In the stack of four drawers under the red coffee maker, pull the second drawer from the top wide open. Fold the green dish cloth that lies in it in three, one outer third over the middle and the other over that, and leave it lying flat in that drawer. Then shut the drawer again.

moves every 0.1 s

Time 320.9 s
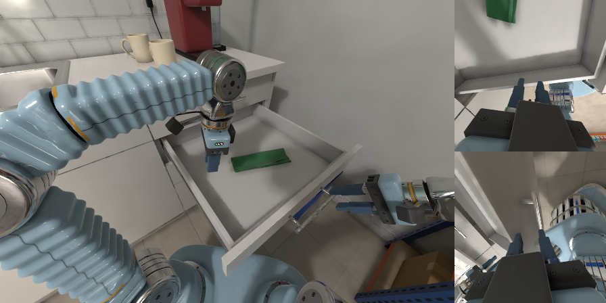C544 R571594303442571540539567437034e564534213 L487578320486599497524500403026e432531275

R489537503511492510500
R484528507506496505500
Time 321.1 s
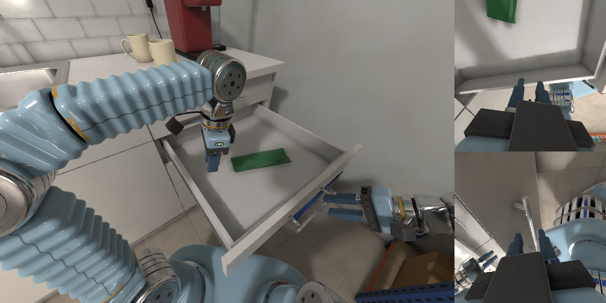C544 R569603303434562542537575446034e569534216 L487578320486599497524500403026e432531275

R485517507
R489509505500500500466
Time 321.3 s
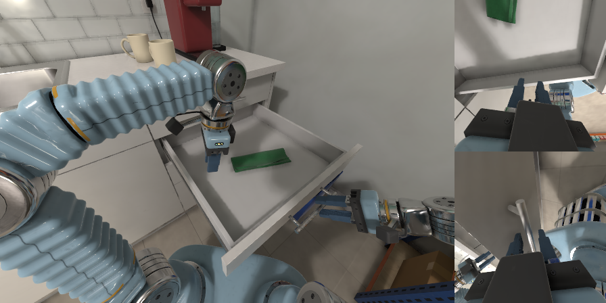C544 R566607305433561543536577447034e571534218 L487578320486599497524500403026e432531275

R495503502
R497500501
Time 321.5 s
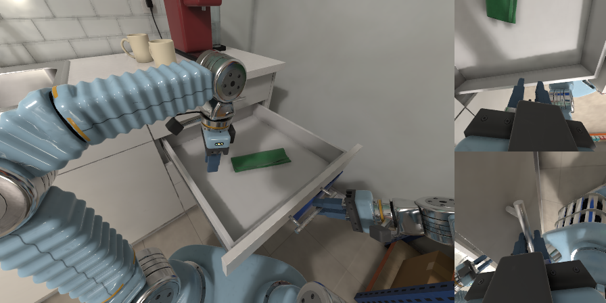C544 R565608305433561543536577447013e571534218 L487578320486599497524500403026e432531275

hold
hold
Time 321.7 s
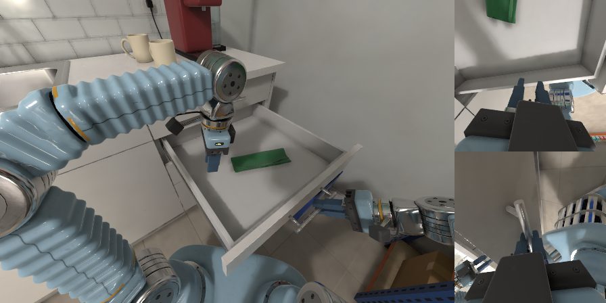C544 R565608305434561543537577448012e571534218 L487578320486599497524500403026e432531275

hold
R491499511
R483499523
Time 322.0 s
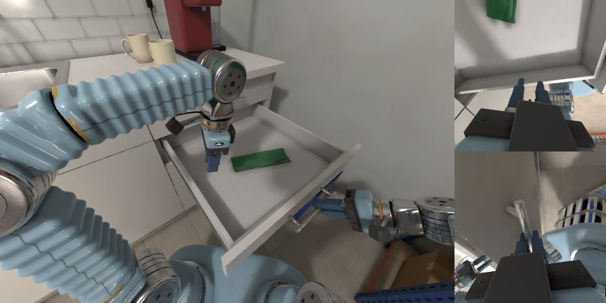C544 R565608306434561543537577448012e571534219 L487578321486599497524500403026e432531275

R473499538
R468499545
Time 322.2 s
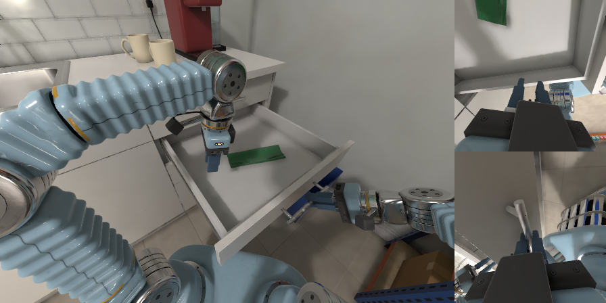C544 R560608313434561543537577447012e574533222 L487578321486599497524500403026e432531275

R465499550
R464499551
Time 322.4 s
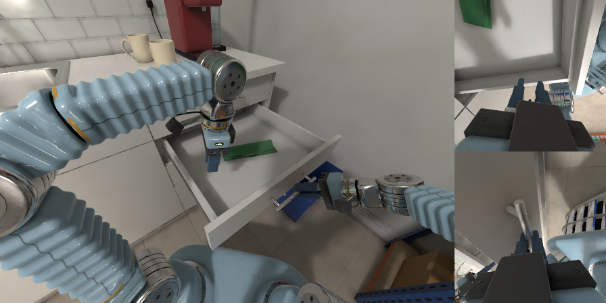C544 R553608322434561543537577447012e577533229 L487578320486599497524500403026e432531275

R465499550
R466499550
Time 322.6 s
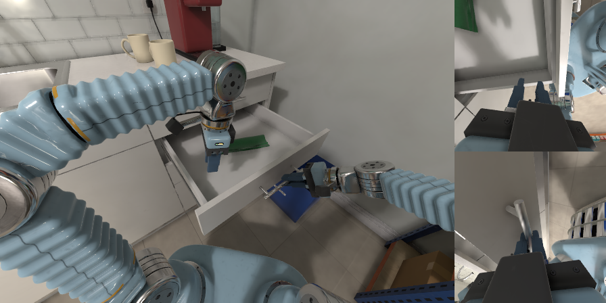C544 R547608332434561543537577447012e580533237 L487578320486599497524500403026e432531275

R466499550
R465499551
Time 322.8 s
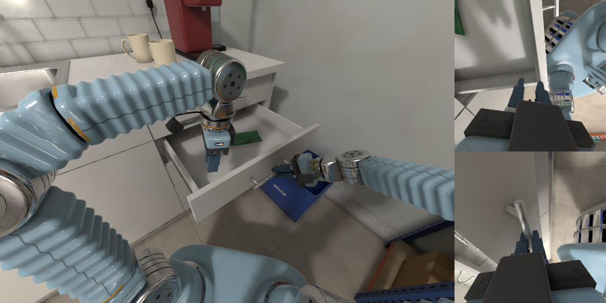C544 R540608341434561543537577447012e582533246 L487578320486599497524500403026e432531275

R466499551
R466499551
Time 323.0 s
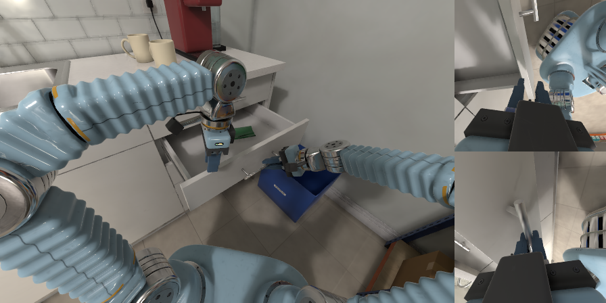C544 R533608351434561543537576447012e582534256 L487578320486599497524500403026e432531275

R466499551
R466499551
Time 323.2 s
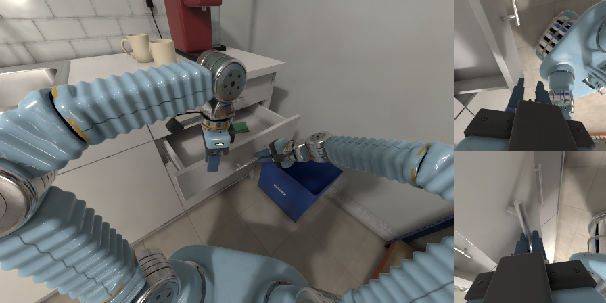C544 R527608360433561542537576447012e582536265 L487578320486599497524500403026e432531275

R466499552
R467499551
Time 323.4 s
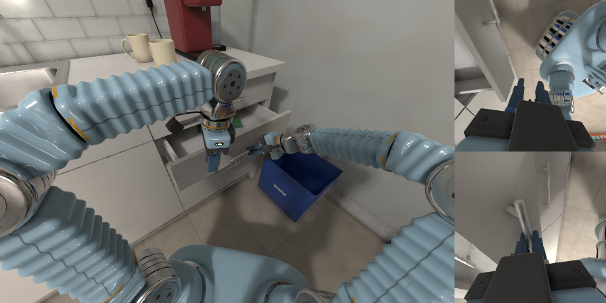C544 R520608370433561542537576447012e580539275 L487578320486599497524500403026e432531275

R467499551
R467499551
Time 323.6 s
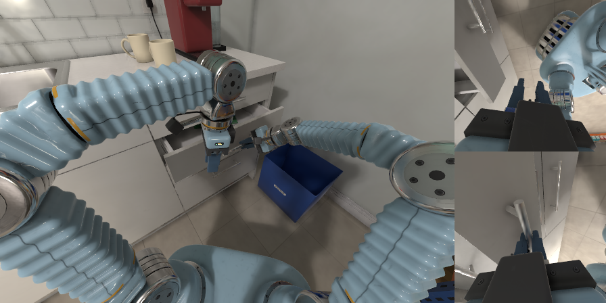C544 R513608379433561542537576447012e576542284 L487578320486599497524500403026e432531275

R468499550
R471499547 L500499499
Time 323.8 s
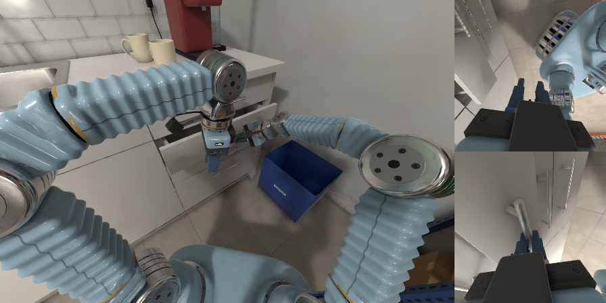C544 R507608389433561542537576447012e571546293 L487578320486599497524500403026e432531275

R478499537
R485499527
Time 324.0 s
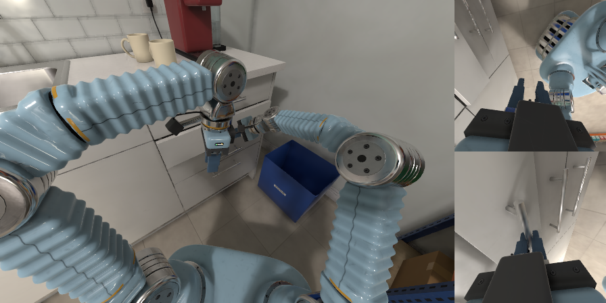C544 R502608396433561542537576447012e566550299 L487578320486599497524500403026e432531274

R493499515
hold
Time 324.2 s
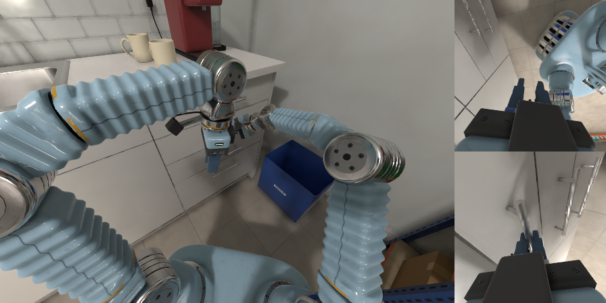C544 R499608399433561542537577447012e564551301 L487578320486599497524500403026e432531274

hold
hold
R502499503500501500522
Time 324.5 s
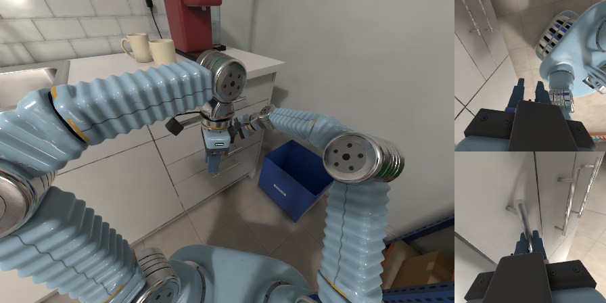C544 R499608399433561542537577447012e564551301 L487578320486599497524500403026e432531274

hold
hold
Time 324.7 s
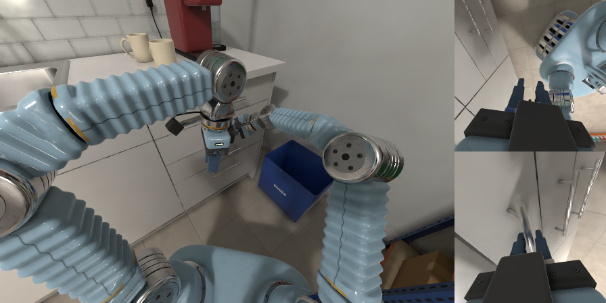C544 R500608400433561542536576447030e564552301 L487578320486599497524500403026e432531274

hold
R506492495
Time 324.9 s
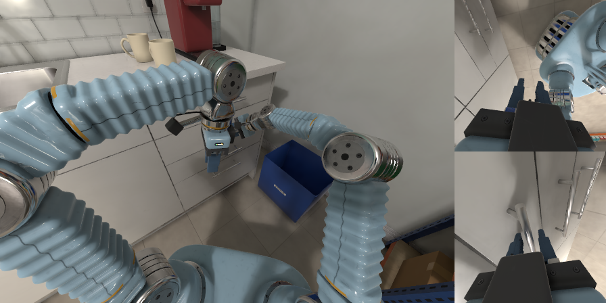C544 R500608400433561542536577447034e563552301 L487578320486599497524500403026e432531274

R517483488
R528474482501500500526
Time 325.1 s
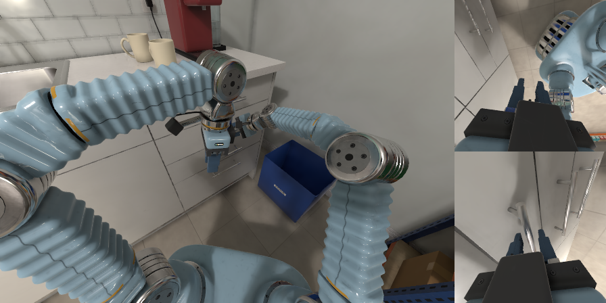C544 R502606398433561542536576447034e565550299 L487578320486599497524500403026e432531274

R533469479
R529473481500500500528
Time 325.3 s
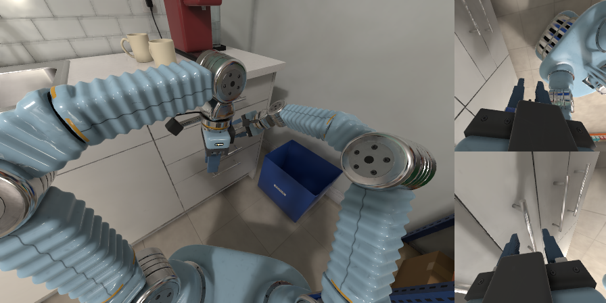C544 R508600394433561543536577448056e569546294 L487578320486599497524500403026e432531274

R521479486
R513488492
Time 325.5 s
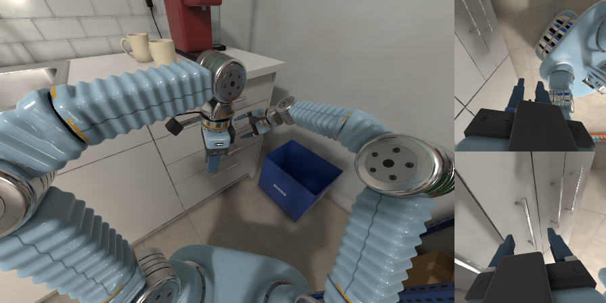C544 R513596391433561543536577447070e571544290 L487578320486599497524500403026e432531274

R506494496
hold
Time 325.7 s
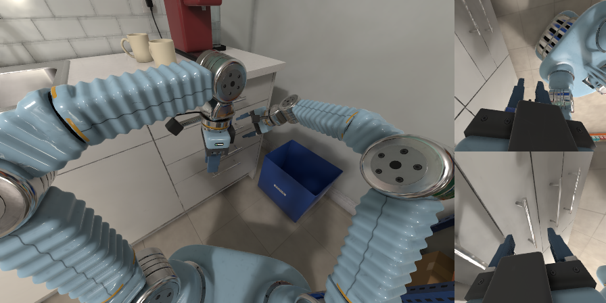C544 R514595391433561543536577447070e571544289 L487578320486599497524500403026e432531274

hold
hold
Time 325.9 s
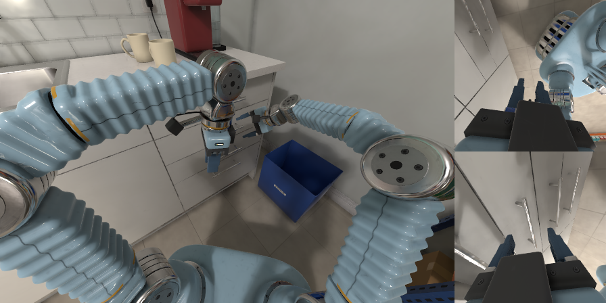C544 R514595391433561543536577447070e572544289 L487578320486599497524500403026e432531274

hold
hold
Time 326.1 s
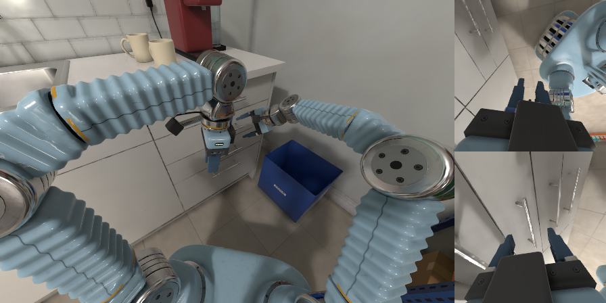C544 R514595391433561543536577447070e571544289 L487578320486599497524500403026e432531274

hold
hold
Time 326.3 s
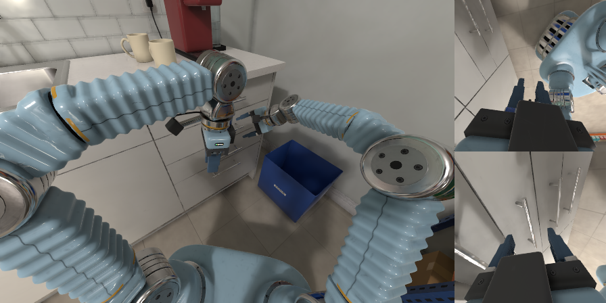C544 R514595391433561543536577447070e571544289 L487578320486599497524500403026e432531274

hold
hold
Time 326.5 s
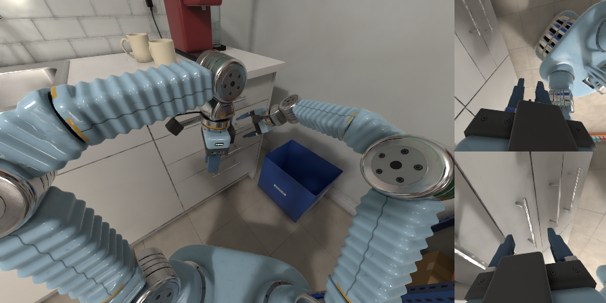C544 R514595391433561543536577447070e571544289 L487578320486599497524500403026e432531274

done
